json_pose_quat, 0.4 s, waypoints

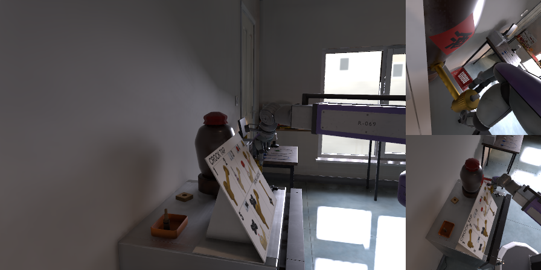R 490 -461 1017, -1 0 -100, 19 -98 -1, 43, tips 15 18 122, 24 76 123, 6 76 123, -9 31 78, -18 31 69. Base. Camera 594 729 1324, 10 -98 -16, -99 -10 -2
{"arm": {"position": [0.490, -0.461, 1.017], "rotation": [0.002, -0.996, -0.094, 0.003], "gripper": 0.043, "thumb": [0.015, 0.018, 0.122], "index": [0.024, 0.076, 0.123], "middle": [0.006, 0.076, 0.123], "ring": [-0.009, 0.031, 0.078], "little": [-0.018, 0.031, 0.069]}, "base": [0.000, 0.000, 0.000]}

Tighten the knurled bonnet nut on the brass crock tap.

{"arm": {"position": [0.491, -0.461, 1.017], "rotation": [0.005, -0.879, -0.477, 0.000], "gripper": 0.044, "index": [0.024, 0.077, 0.123], "ring": [-0.009, 0.031, 0.077], "little": [-0.018, 0.032, 0.070]}}
